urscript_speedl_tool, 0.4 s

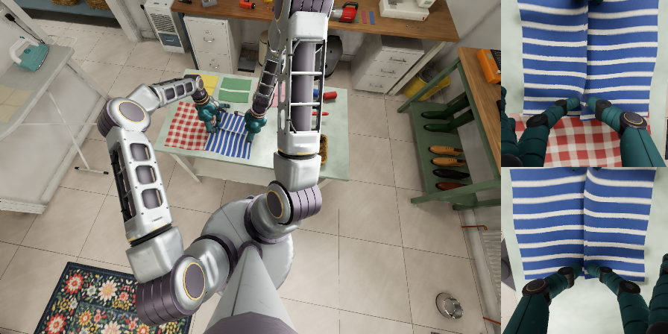R -1 1010 610, -16 99 3, 25 2 97, 9, tips 0 -20 232, 37 165 206, 0 17 234, -37 165 206. L -221 1010 670, 16 99 -6, -24 -2 -97, 16, tips 0 22 233, 37 -164 206, 0 -23 235, -37 -164 206. Camera 1040, 0 93 36, 100 0 0

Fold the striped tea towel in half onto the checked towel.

speedl(in_tool([0.000, 0.000, 0.000, 0.00, 0.00, 0.00]), a=5) # right
rq_move(255) # right
set_thumb([0.000, 0.001, 0.000]) # right
set_index([0.000, 0.000, 0.000]) # right
set_middle([0.000, -0.013, 0.002]) # right
set_ring([0.000, 0.000, 0.000]) # right
speedl(in_tool([-0.001, -0.001, 0.000, 0.00, 0.00, 0.00]), a=5) # left
rq_move(255) # left
set_thumb([0.000, -0.030, -0.015]) # left
set_index([0.000, 0.015, 0.013]) # left
set_middle([0.000, 0.048, -0.021]) # left
set_ring([0.000, 0.015, 0.013]) # left
